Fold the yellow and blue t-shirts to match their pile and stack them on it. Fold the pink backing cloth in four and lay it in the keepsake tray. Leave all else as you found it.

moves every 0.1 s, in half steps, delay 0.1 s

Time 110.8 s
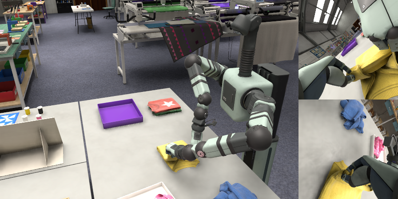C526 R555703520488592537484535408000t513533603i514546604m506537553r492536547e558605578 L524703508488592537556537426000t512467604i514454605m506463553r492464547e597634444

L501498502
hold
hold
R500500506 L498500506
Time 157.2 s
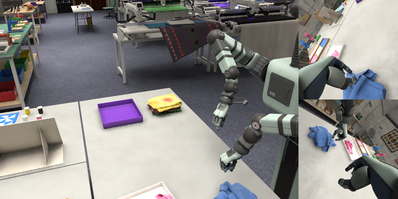C526 R584671522495600499436496423015t513520604i513559605m506536562r492534555e589576589 L581691465515599500599485497004t513473604i513448605m505464562r492467555e640610419

L495530494500496494500m500500502r500500501
L495530496499496496500m500500502r500500502
L497528497499498496500
L500516500
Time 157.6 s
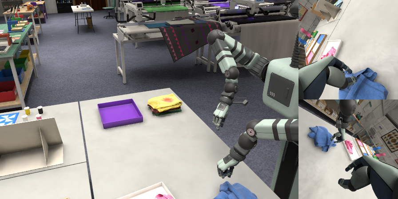C526 R584671522495600499436496423015t513520604i513559605m506536562r492534555e589576589 L579698463519598500598481500006t513474605i513447605m505463562r492466555e637613421

hold
L502498501
hold
hold
hold
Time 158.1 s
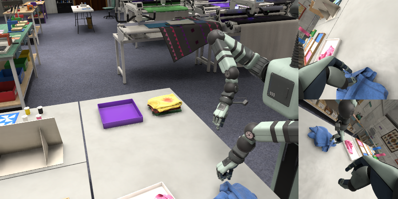C526 R584671522495600499436496423015t513520604i513559605m506536562r492534555e589576589 L579700463520598500598480500007t513474605i513447605m505463562r492466556e636614422

hold
L499498502
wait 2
L502498501
hold
L502502501
L502508501499500498500
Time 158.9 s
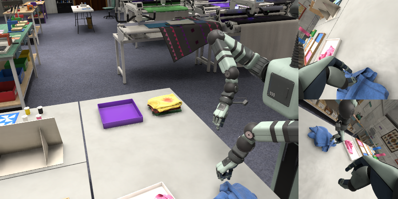C526 R584671522495600499436496423015t513520604i513559605m506536562r492534555e589576589 L579700463520598500598480500007t513474605i513447605m505463562r492466556e636614422

L502512501499502498500t500501500
L502512501501502498500
L502514501501502498500
L502514501501502498500
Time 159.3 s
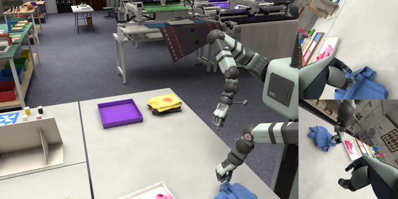C526 R584671522495600499436496423015t513520604i513559605m506536562r492534555e589576589 L579702463522598500597478499007t513475605i513447605m505464562r492466556e636615422

L502512501501502498500
L502512499499504498500
L502510499
hold
